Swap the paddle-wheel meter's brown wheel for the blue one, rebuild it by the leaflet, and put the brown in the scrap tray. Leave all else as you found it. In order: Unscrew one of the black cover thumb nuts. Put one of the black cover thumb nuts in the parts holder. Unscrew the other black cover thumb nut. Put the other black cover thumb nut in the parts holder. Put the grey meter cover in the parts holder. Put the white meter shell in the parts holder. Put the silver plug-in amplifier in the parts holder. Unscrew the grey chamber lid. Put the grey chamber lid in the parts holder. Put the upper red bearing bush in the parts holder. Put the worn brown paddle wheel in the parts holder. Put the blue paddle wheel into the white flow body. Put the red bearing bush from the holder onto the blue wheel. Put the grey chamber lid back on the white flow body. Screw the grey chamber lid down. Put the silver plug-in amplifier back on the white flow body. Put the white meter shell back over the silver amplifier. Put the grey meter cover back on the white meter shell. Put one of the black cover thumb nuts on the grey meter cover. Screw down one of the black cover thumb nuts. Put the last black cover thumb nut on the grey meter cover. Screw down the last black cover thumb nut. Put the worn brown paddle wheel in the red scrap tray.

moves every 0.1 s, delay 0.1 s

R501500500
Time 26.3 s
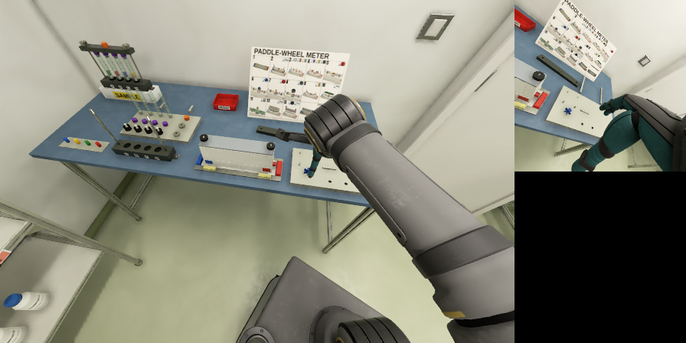C554 R538590324500600500557500582080t513490603i520589604m505589605e548545226 E534554

hold
Ri501500500
Rm501500500
Ri502500500m502500500
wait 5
R504499500
R512500499499500501500
R526501498497500501500
R543501495495500502500e496501493
R558500491494500502500e491502490
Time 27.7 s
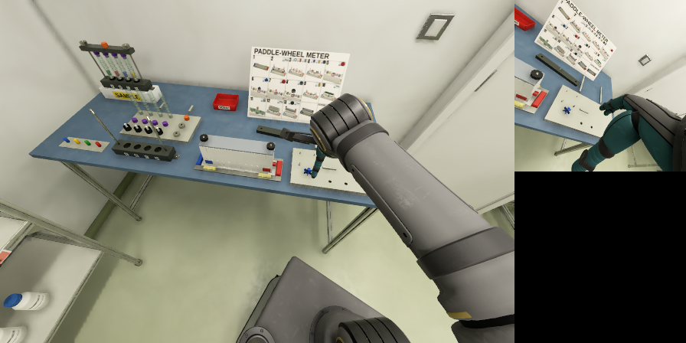C554 R543590324499600498557502582080t513490603i520589604m505589605e549545224 E534554

R571499485495500503500e487503487
R578498479e485503487
R580496473500499502500e482504488
R577494469502499500500e479504490
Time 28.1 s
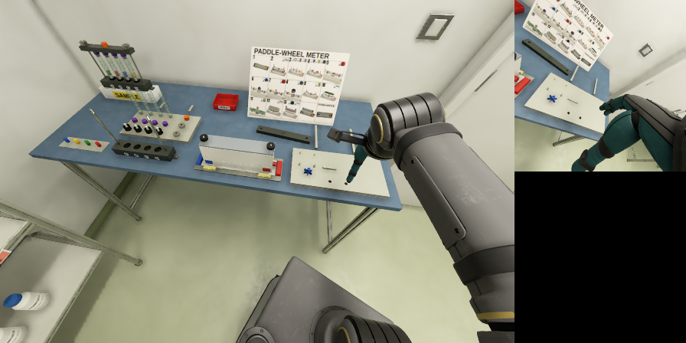C554 R566590318496600493556508582080t513490603i520589604m505589605e544546220 E534554

R570492466504500499500e478504493
R560492467505501497500e480504496
R548492471504501496500e483503498
R533494479503501496500e488503500
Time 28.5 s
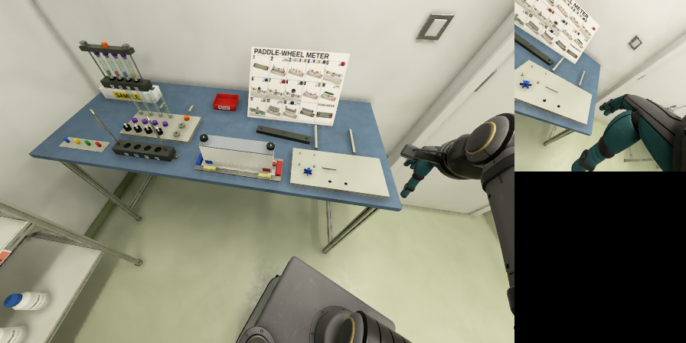C554 R589588307497600498556503583080t513490603i520589604m505589605e537548218 E534554

R518497489e493501501
R508499496
hold
R501500500
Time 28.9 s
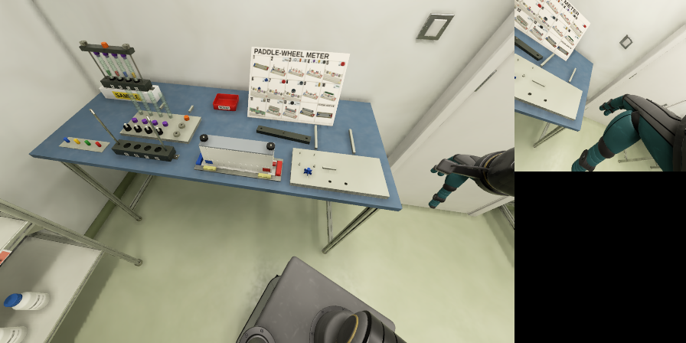C554 R595587303500600500557500582080t513490603i520589604m505589605e535548218 E534554

hold
hold
B501503503
B505512511
B510524523
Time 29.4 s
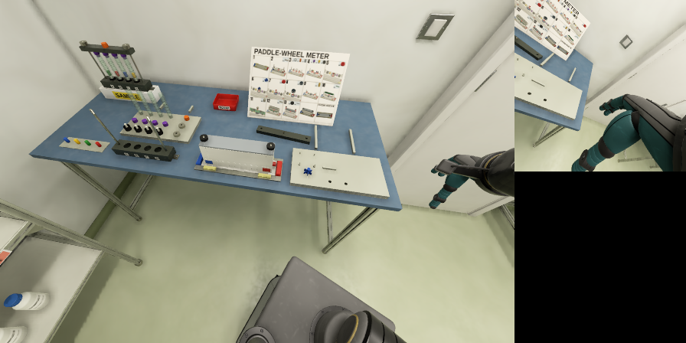C553 R595587303500600500557500582080t513490603i520589604m505589605e534548220 E534554

B516536535
B519547546
B522555554
B524561559
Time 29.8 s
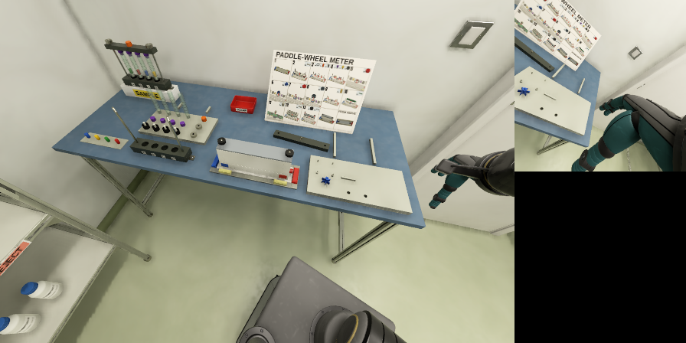C554 R595587303500600500557500582080t513490603i520589604m505589605e533548221 E534554

B526564562
B525565563
B524563561
B522557555
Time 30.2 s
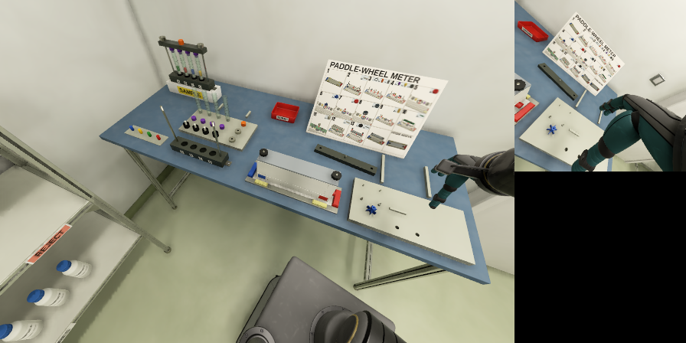C554 R595587303500600500557500582080t513490603i520589604m505589605e533548221 E534554

B520549548
B516539538
B512528527
B507515515
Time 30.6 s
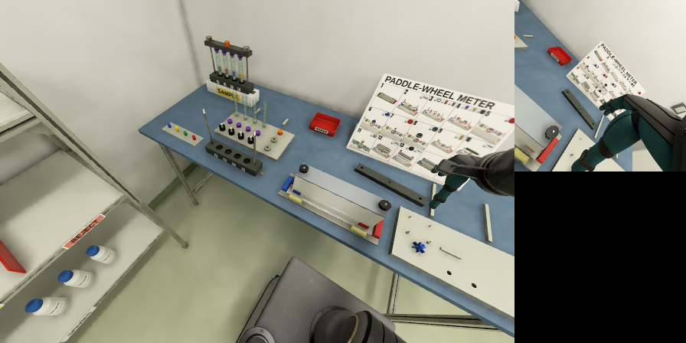C554 R595587302500600500557500582080t513490603i520589604m505589605e535548218 E534554

hold
hold
hold
hold
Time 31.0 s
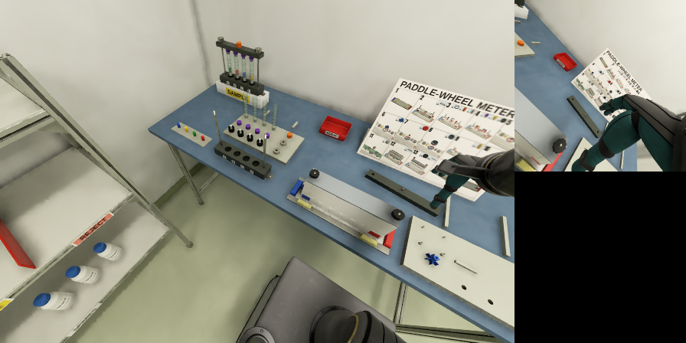C554 R595587303500600500557500582080t513490603i520589604m505589605e535548219 E534554

hold
hold
R501501500
R501505500e500505500
R501512500e500513500
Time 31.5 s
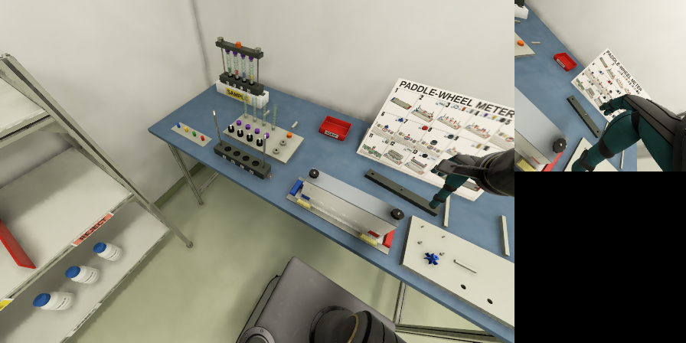C554 R595587303500600500557500582080t513490603i520589604m505589605e535548218 E534554

R501521501e500521500
R501529501e500526500
R501532501e500527500
R501532500e500527500
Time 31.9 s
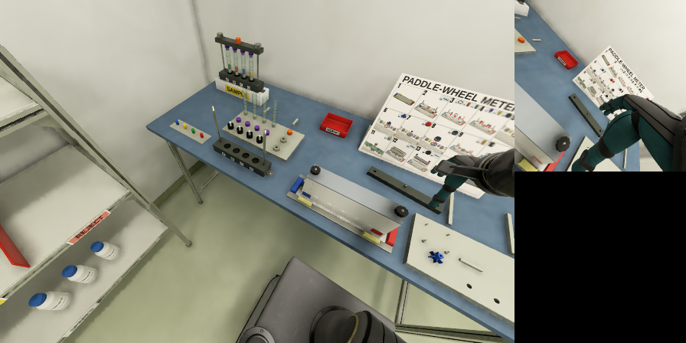C554 R595588303500600500557500582080t513490603i520589604m505589605e535549218 E534554

R501527500e500526500
R501526500e500526500
R501525500e500526500
R501526500e500526500
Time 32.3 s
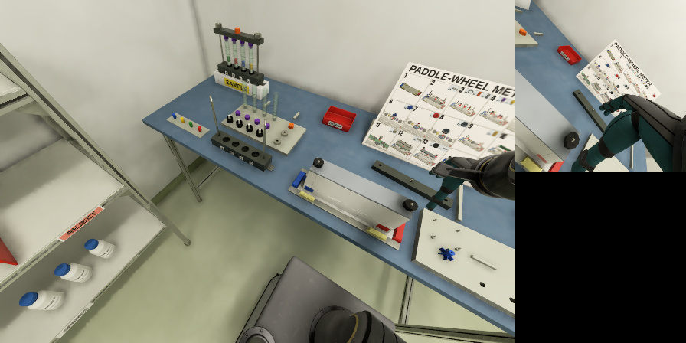C554 R595588303500600500557500582080t513490603i520589604m505589605e535549218 E534554

R501523500e500526500
R501515500e500522501
hold
hold
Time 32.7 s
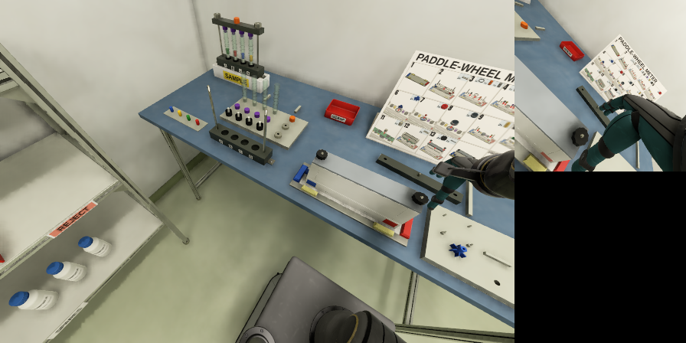C554 R595587303500600500557500582080t513490603i520589604m505589605e535549218 E534554

hold
hold
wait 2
E492499
E468495
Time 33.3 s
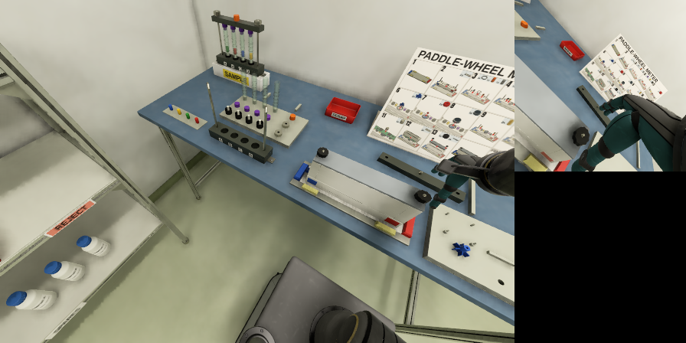C554 R595586303500600500557500582080t513490603i520589604m505589605e535548219 E534554

E435489
E401484
E379480
E375480
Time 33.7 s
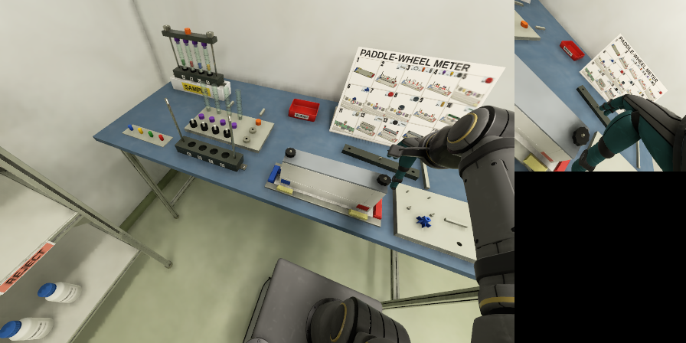C551 R568587329500600500528500596080t513490603i520589604m505589605e537549230 E516551

E391482
E425488
hold
hold
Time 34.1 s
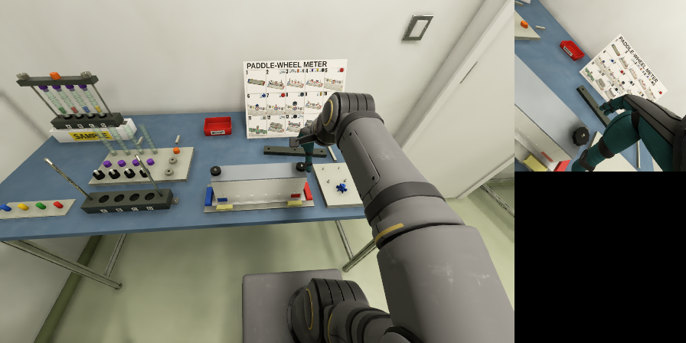C547 R527589346500600500491500600080t513490603i520589604m505589605e535550243 E494547

hold
hold
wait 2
R500500501500512500500t500501500i500497501m500499500
R500500501500525500500t500506501i500491501m500493500
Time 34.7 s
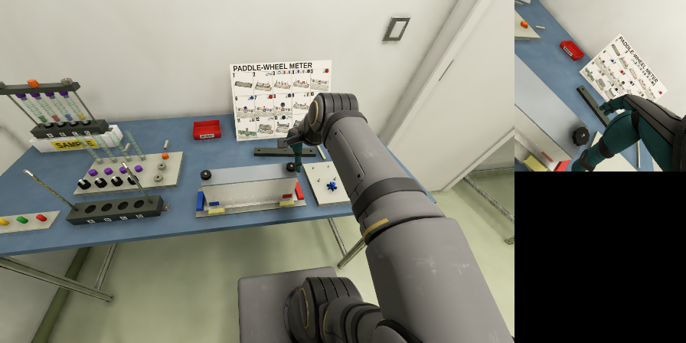C547 R525589347500600500491500600080t513490603i520589604m505589605e534550243 E493547

R500500501500540500500t500511501i500486501m500488500
R500500501500550500500t500515501i500488500m500488500
R500500501500556500500t500513500i500490500m500488500
R500500501500558500500t500512500i500490500m500488500
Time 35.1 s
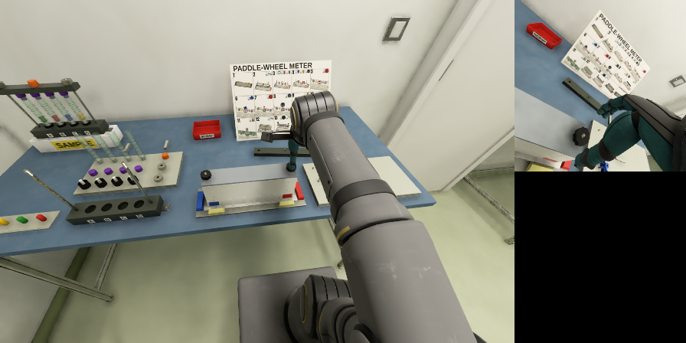C547 R525589347500600499535501594062t513502605i520575605m505578605e526551245 E493547

R501501501501559500500t500505500i500495500m500489500
R501500501501559499500t500506500i500496500m500495500
R501500501500559499500t500505500i500498500
R500500501500557500500t501522497i499489499m500492498
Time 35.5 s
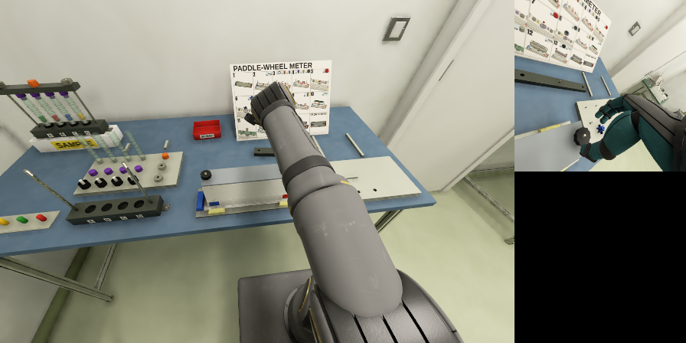C547 R525589346500600500587500550044t513510605i520568606m505567605e524548258 E493547

R501500501500551500500t500501500i500499500m500499500
R501501501500542500500i500501500
R501506500500526500500i501504500m500503501
R499512498500513500500
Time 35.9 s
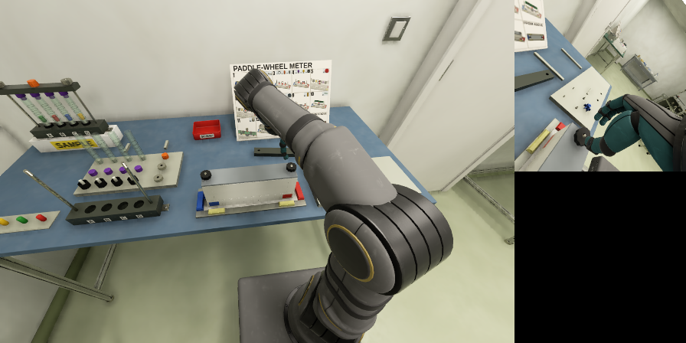C547 R525589346500600500600500494037t513516604i520565605m505565605e535548277 E493547

R499512497
R499509498
hold
R500502500
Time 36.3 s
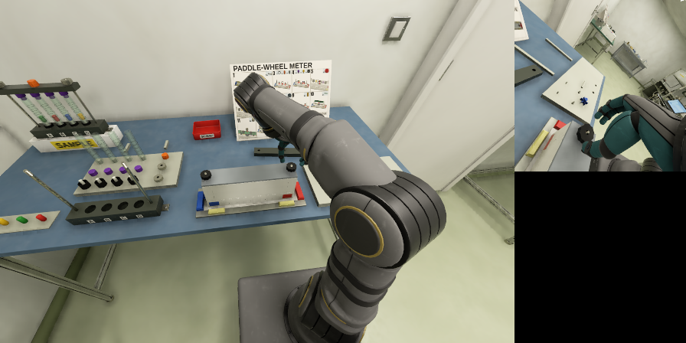C547 R524593346500600500599500487040t513513605i520566605m505566605e535548277 E493547

hold
hold
hold
R501505501
R500511502
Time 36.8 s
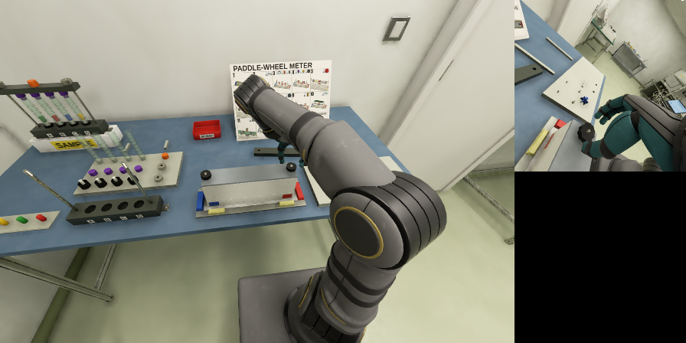C547 R524593346500600500599500487040t513513605i520566605m505566605e535548277 E493547

R500513502
R500512502
R501508502
R501505501
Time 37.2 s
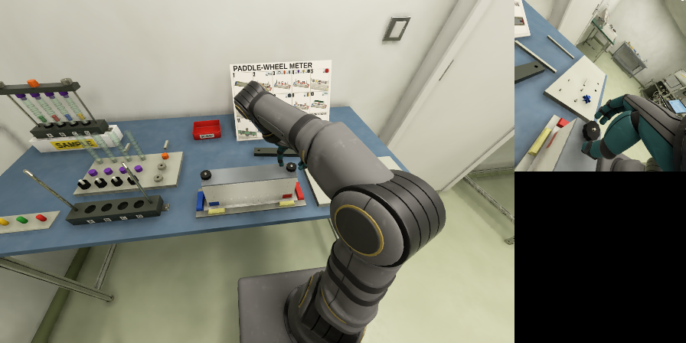C547 R524597346500600500599500487040t513513605i520566605m505566605e535548278 E493547

hold
hold
hold
Rt500504500i500497500m500497500
Rt500506500i500495500m500495500
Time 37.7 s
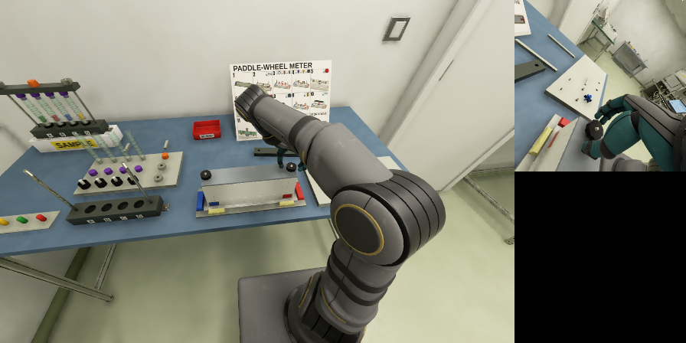C547 R524598346500600500599500488039t513513605i520565605m505565605e535548278 E493547

Rm500495500
Rt500505500i500495500m500495500
Rt500504500i500495500m500495500
Rt500504500i500495500m500495500
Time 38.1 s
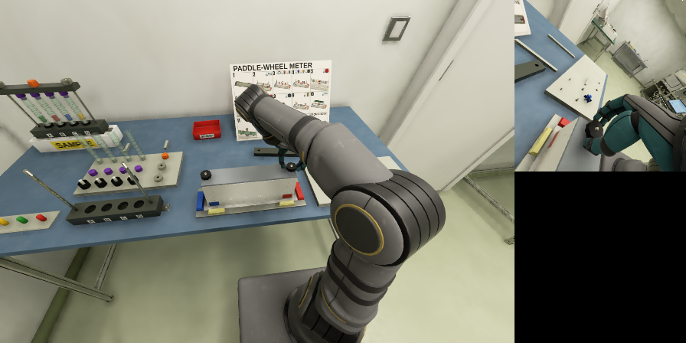C547 R524598346500600500599500487027t513519605i520559605m505560606e535548278 E493547

Rt500504500i499500500m500500499
Rt500501500i500499500m500499500
Rt500507498i499496499m500496498
Rt501514496i499491498m500491497
Rt501518494i499489497m500489496
hold
Rt501517495
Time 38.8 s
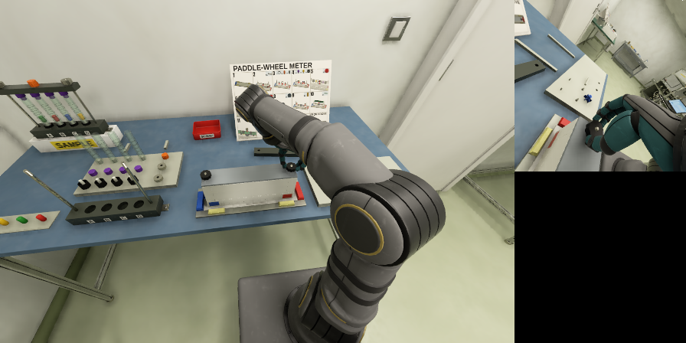C547 R524598346500600500599500487022t513523604i521557605m506558605e535548278 E493547

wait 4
R500499501
hold
hold
R500499501500489500500
R500499501500476500500
R500500501500457500500
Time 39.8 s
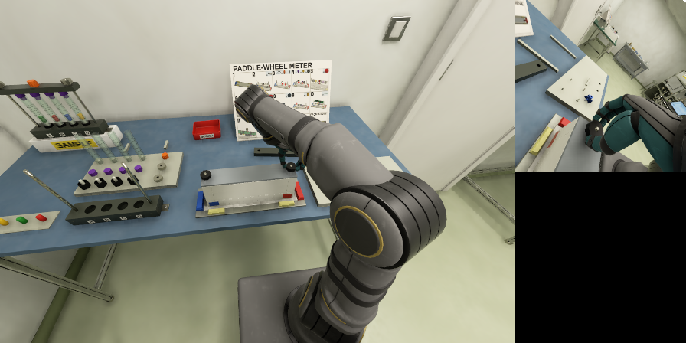C547 R524598346500600500600500498022t513523604i521557605m506558605e533548274 E493547

R500500501500443500500
R500499501500434500500
R500499501500431500500
R500499501501430500500
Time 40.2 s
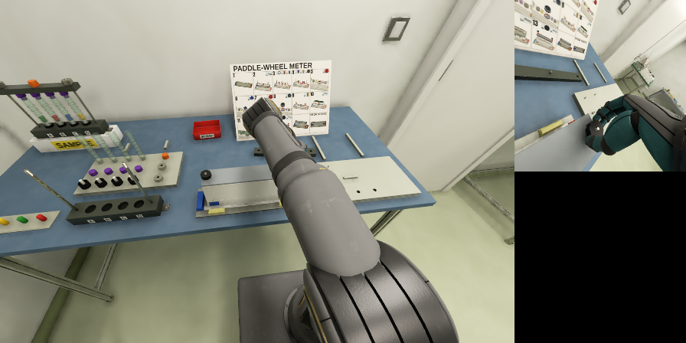C547 R524598346500600499571501571022t512523604i521557605m506558605e522550252 E493547

R500499501501430500500t503517495
R500499501501430500500
R500499501500431500500
R500499501500431500500
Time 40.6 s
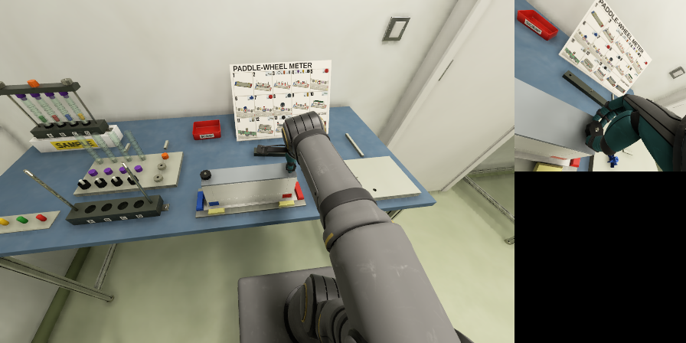C547 R524598346500600500506500600022t513522604i521557605m505558605e532551242 E493547

R501500502500431500500
R500500502500430500500
R500500502500430500500
R500500501500430500500
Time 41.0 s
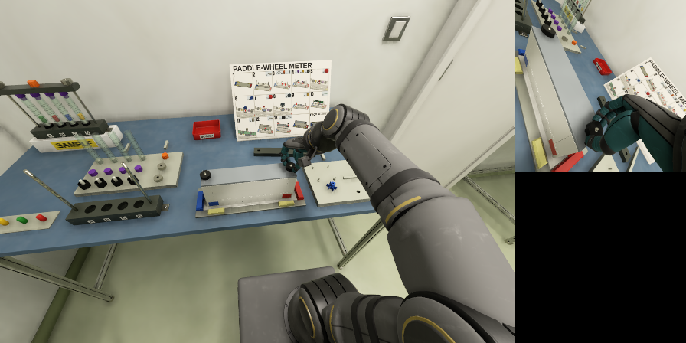C547 R524598346500600499425501566022t514522604i521556605m505557605e543549252 E493547

R500500501500430500500
R500500501500430500500
R500500501500432501500
R500500501500442501500t500519494m499492498
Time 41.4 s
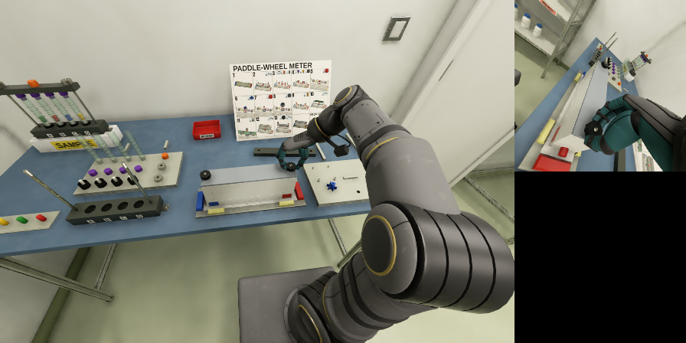C547 R524598346501600501400501500022t515522605i521556605m506556605e537548273 E493547

R500500500499457501500t500515496i498494499m500494499
R500500500499484500500t499505499i499498500m500498500
R500500500499510499500t499499500i500501500m501501500
R500500500499538499500t499499500m500502500
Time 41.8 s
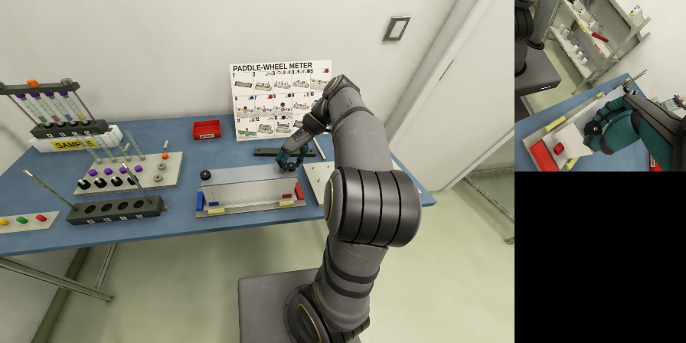C547 R524598346500600501405500470024t515520605i520557605m505557605e533549281 E493547

R500500500499556499500t499499500i500502500m500502500
R501500500499566500500t500499500i500502500m500503500
R501500499500569500500t501496500i500505500m500505500
R501499499501569500500t500495500
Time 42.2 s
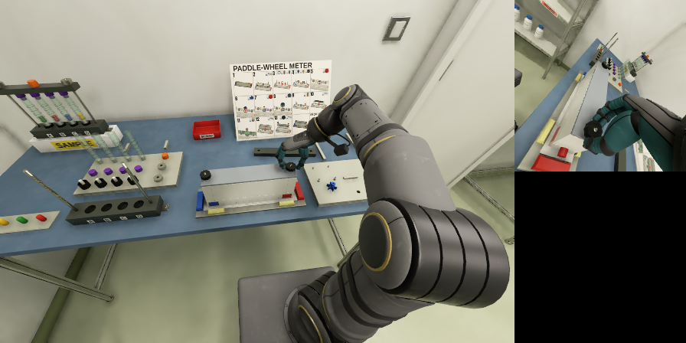C547 R524598347501600499408501538030t514518605i521560605m506560605e541547262 E493547

R500499500501570500500t499496500
R500499500501570500500t499499500m500502500
R500499501501570500500i499501500
R501499501501570499500
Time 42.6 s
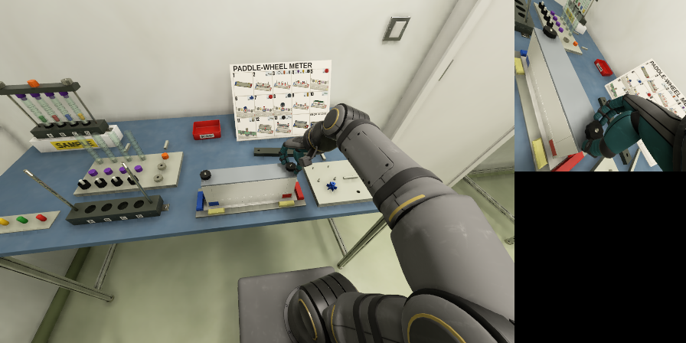C547 R524598346499600499465501594036t513514605i521563605m506563605e541550245 E493547

R501500501501570499500
R501500501500570499500t499500500e454501503
R501500501500570499500
R501500502500570499500
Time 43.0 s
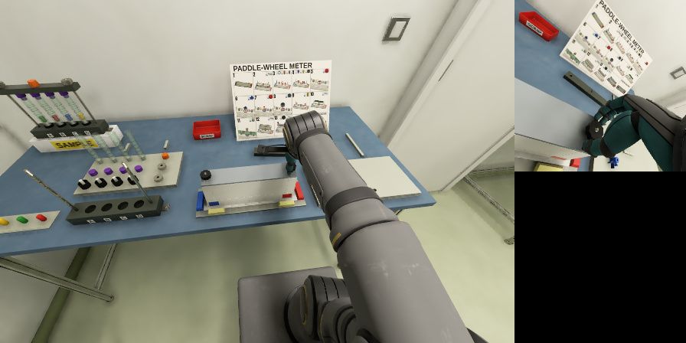C547 R524598346499600499545501589036t513515605i520564605m506564605e527551244 E493547

R501501502500570499500
R501500502500570499500
R501500501500568499500t500504500i500498500m500497500
R501499501501558499500t500506500i500495500m500495500
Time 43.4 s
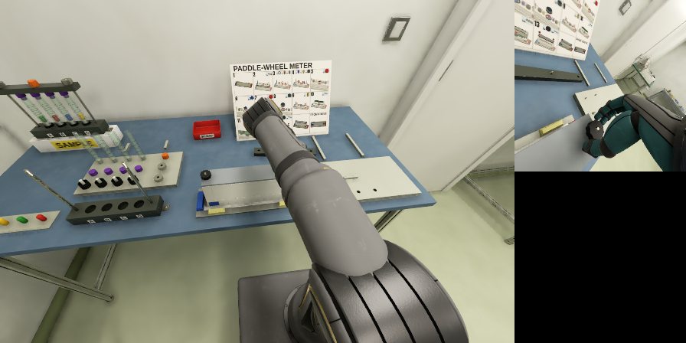C547 R524598346500600499596501528036t513515605i520563605m506563605e526548263 E493547

R502499501501543499500t500506500m500495500
R502499501500515500500t500506500i500495500m500494500
R501500500499489500500t500505500i500495500m500494500
R500500500499462500500t500501500i500495500m500500499
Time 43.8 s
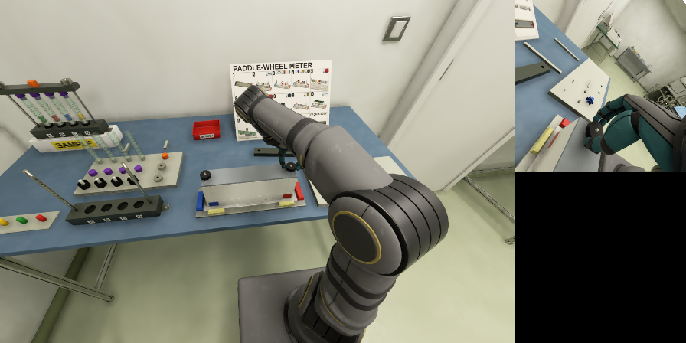C547 R524598346500600500600500504025t513520605i520558606m506558606e533548274 E493547

R500501500500445500500t500505499i500499500m500497499
R500500500500434500500t500512497i500496499m500494498
R500499500500430500500t501519494i499492497m499491497
R501498500501429500500t501520493i499491497m499490496
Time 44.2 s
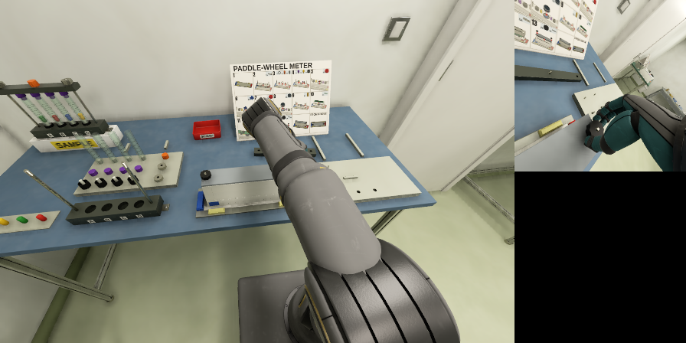C547 R524598346500600499578501563023t513522605i520557605m505558605e522550252 E493547

R501499501501430501500i499490497m500489496
R501498501501431501500t500519494
R501499501500431501500
R501499501501431500500
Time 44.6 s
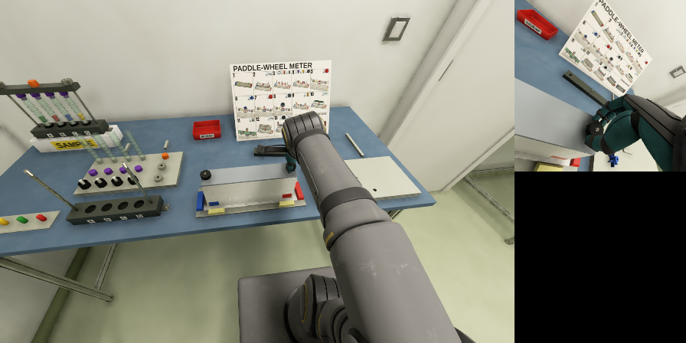C547 R524598346500600499497501600022t513522604i521556605m506557605e532551242 E493547

R501499501500430500500
R501499502501430500500
R500499502500430500500
R500499502501430500500
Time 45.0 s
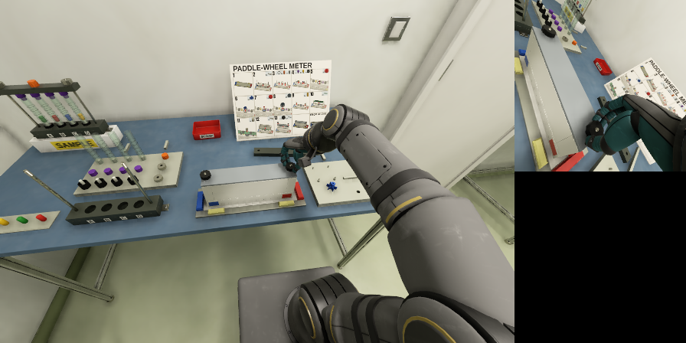C547 R524598346500600499432500573022t513522605i521556605m506557605e543549252 E493547

R500499502500430500500
R500499501500430500500
R500499501500432500500
R500499501500442501500
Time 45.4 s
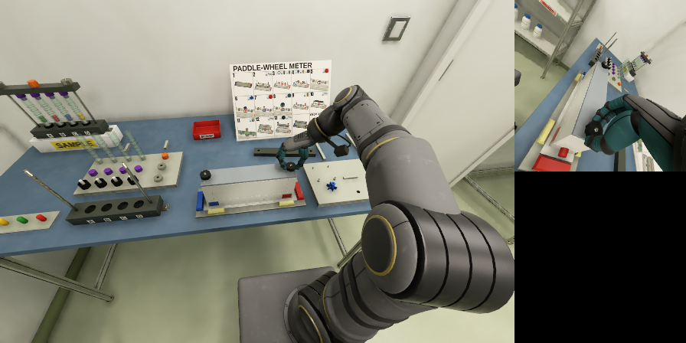C547 R524598346501600500400501500022t514521605i521556605m506556605e537548272 E493547

R500500501499455501500
R500500501499473500500i498492498m499492497
hold
hold
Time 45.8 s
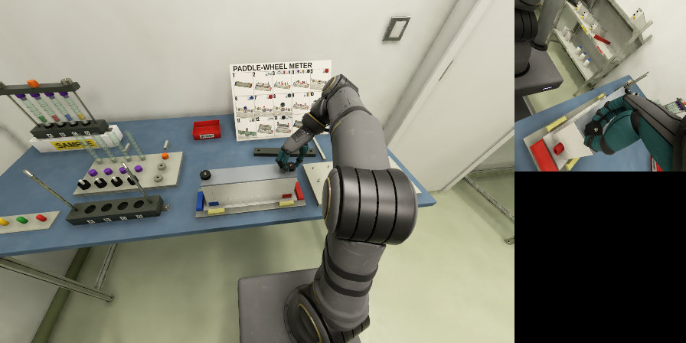C547 R524598346500600501408500460022t514521605i521556605m505556605e532550283 E493547

hold
R500500501500500500500
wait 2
Rt498521493
Rt498518495i498492498m500493498
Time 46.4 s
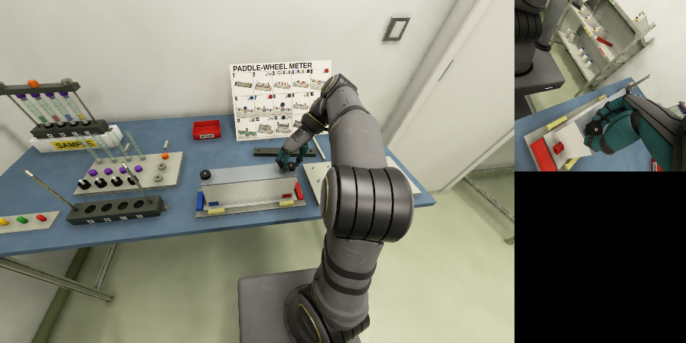C547 R524598347499600501408500460022t514522605i520556605m505556605e532550283 E493547

R500500500499509499500t499507498i499497499m500497499
R499499500499521499500t500499500i500501500m500501500
R500499500499539499500t500499500m500501500
R500499500499554500500t500499500i500502500m500502500
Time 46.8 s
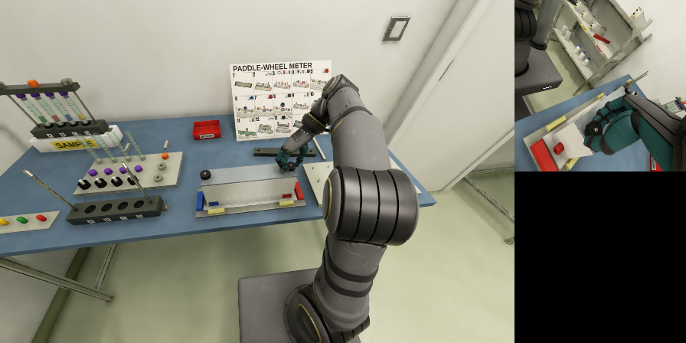C547 R524598346500600501404500472025t514519605i520557605m505557605e534549279 E493547

R501500500499565500500t500499500i500502500m500503500
R501500499500569500500t501496500i500505500m500505500
R500500499500570500500t500495499m500505500
R500499500501570500500t499496499i500504500
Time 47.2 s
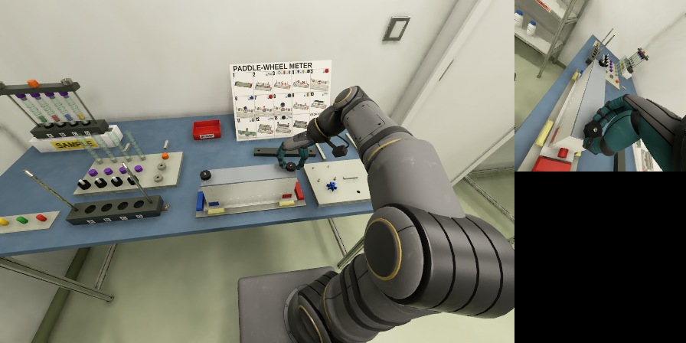C547 R524598347501600499410501544032t514516605i520561605m505560605e543548258 E493547

R501499500501570500500t499499500
R501499501501570500500
R501499500501570499500
R500500501500570499500
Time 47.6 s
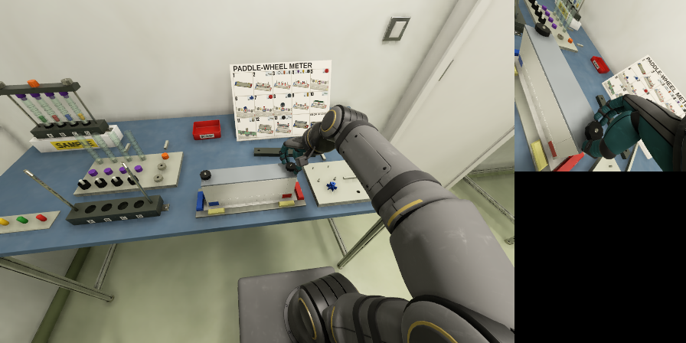C547 R524598346499600499471501596037t513514605i520564605m505563605e538550244 E493547

R500500501500570499500
R501501502500570499500
R501500502501570499500
R501500502500570499500
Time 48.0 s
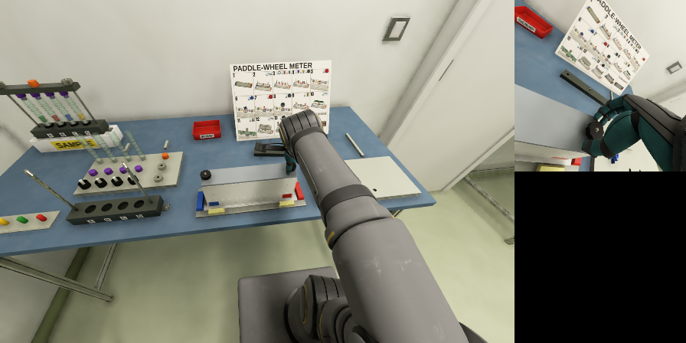C547 R524598346499600499559501581036t513514605i520564605m505563605e526550247 E493547

R501500501500570499500
R501500501500569499500t499503500i500498500m500498500
R502499501500560499500t499506500i500495500m500495500
R502499501500547499500
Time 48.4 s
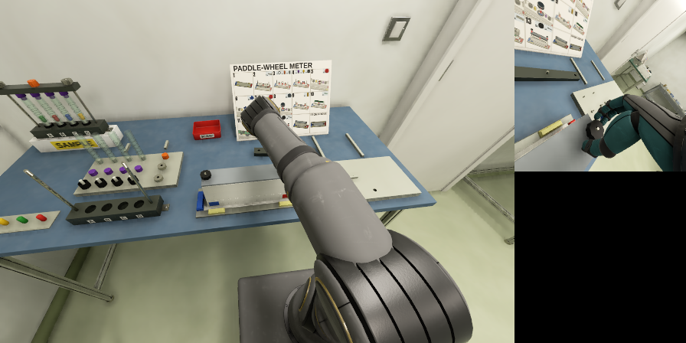C547 R524598346499600500597501523034t513516605i520563605m505562605e530547268 E493547

R502500501500521499500t500506500i500495500m500495500
R501500500500495500500t500506500i500495500m501500500
R500500500500466500500t500501500i500495500
R500500500500447500500t500501500i500499500m500499500
